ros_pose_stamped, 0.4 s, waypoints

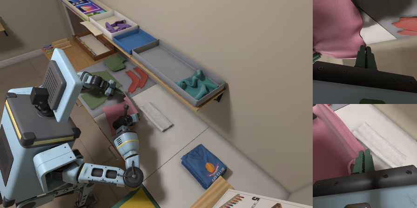R 596 -138 862, 76 31 -57, 61 -64 47, 3. L 633 106 856, 65 -51 -57, 71 66 22, 3. Base. Camera 194 -767 1831, 44 49 -75, 77 -64 3
right_pose: {position: {x: 0.5955, y: -0.1376, z: 0.8621}, orientation: {x: 0.778, y: 0.423, z: 0.461, w: 0.050}}
right_gripper: {position: 0.0028}
left_pose: {position: {x: 0.6334, y: 0.1059, z: 0.8563}, orientation: {x: 0.399, y: 0.791, z: -0.091, w: 0.454}}
left_gripper: {position: 0.0030}
base: {forward: 0.0000, left: 0.0000, turn_left: 0.000}

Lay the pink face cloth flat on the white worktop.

right_pose: {position: {x: 0.6260, y: -0.1480, z: 0.8459}, orientation: {x: 0.820, y: 0.365, z: 0.439, w: 0.041}}
right_gripper: {position: 0.0010}
left_pose: {position: {x: 0.6775, y: 0.0940, z: 0.8403}, orientation: {x: 0.353, y: 0.824, z: -0.120, w: 0.426}}
left_gripper: {position: 0.0027}
base: {forward: 0.0001, left: 0.0000, turn_left: 0.000}
